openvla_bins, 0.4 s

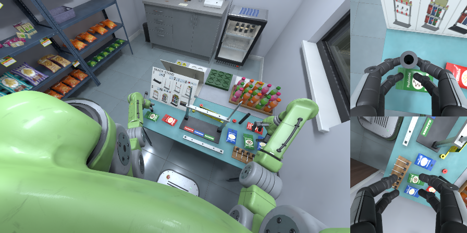R 467 101 650, 0 51 86, -5 -86 51, 42, tips 19 -29 146, 18 29 147, -18 28 146, -18 -29 146. L -220 -89 997, 14 9 99, 95 27 -16, 22, tips 19 18 147, 18 -19 147, -18 -18 146, -18 18 147. Base. Camera 912, 0 -51 -86

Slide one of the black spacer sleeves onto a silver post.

128 128 128 128 128 128 84 128 128 128 128 128 128 128 128 128 128 128 128 128 128 128 128 128 128 44 128 130 127 128 125 127 128 133 128 128 123 128 128 128 128
